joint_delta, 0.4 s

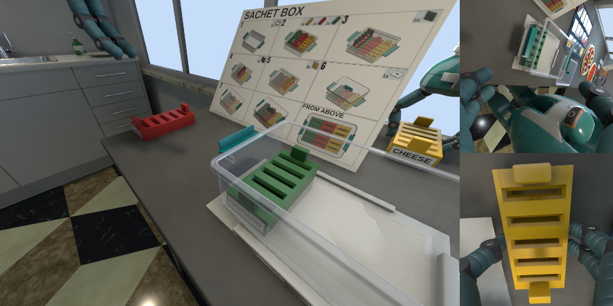R joints 85 49 -83 60 -84 77 -32, 586 -274 35, 0 0 -100, -50 -87 0, 62, tips 0 -39 145, 12 40 147, -12 40 147. L joints 66 81 -47 98 -44 77 -67, 423 213 235, -10 -73 -68, -10 -67 73, 100, tips 0 59 146, 12 -58 147, -12 -58 147. Torso joints 485. Base. Head 15 35. Camera 193 23 208, 79 21 -58, 26 -97 0

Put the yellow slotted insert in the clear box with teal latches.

R528583511640508532565485t500513498i500489499m500489499 L500500500501500500500501t500499500i500500500m500500500 E500499
